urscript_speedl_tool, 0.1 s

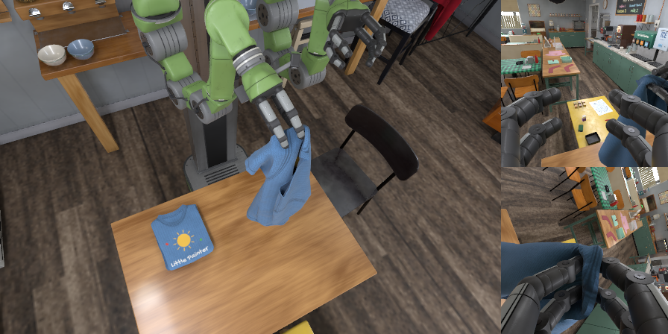R 109 459 340, 53 51 -68, -2 -79 -61, 0, tips 18 -5 148, 18 9 148, -18 8 149, -18 -7 148. L 264 406 524, 15 22 -96, -99 0 -15, 50, tips 19 33 147, 18 -33 147, -18 -33 147, -18 33 146. Base. Camera 1205, 6 86 50, 100 -6 0

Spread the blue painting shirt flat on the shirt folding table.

speedl(in_tool([0.000, 0.000, 0.000, 0.00, 0.00, 0.00]), a=5) # right
rq_move(255) # right
set_thumb([0.000, 0.000, 0.000]) # right
set_index([0.000, 0.000, 0.000]) # right
set_middle([0.000, 0.000, 0.000]) # right
set_ring([0.000, 0.000, 0.000]) # right
speedl(in_tool([0.008, -0.001, 0.002, 0.00, 0.00, 0.00]), a=5) # left
rq_move(154) # left
set_thumb([0.000, 0.000, 0.000]) # left
set_index([0.000, 0.000, 0.000]) # left
set_middle([0.000, 0.000, 0.000]) # left
set_ring([0.000, 0.000, 0.000]) # left
set_base([0.000, 0.000, 0.00])
